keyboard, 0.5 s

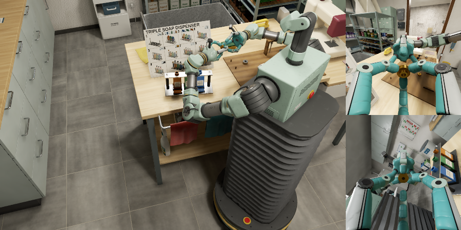R 263 974 1411, -76 -5 -65, -2 100 -5, 44, tips 0 -30 146, 26 15 146, -26 15 146. L 243 972 1394, 76 5 65, 57 -52 -63, 23, tips 0 20 132, 17 -9 132, -17 -10 132. Base. Camera 1231, -3 74 67, 100 4 0

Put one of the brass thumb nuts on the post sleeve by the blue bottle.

R> a14 s12 x1 L> x15
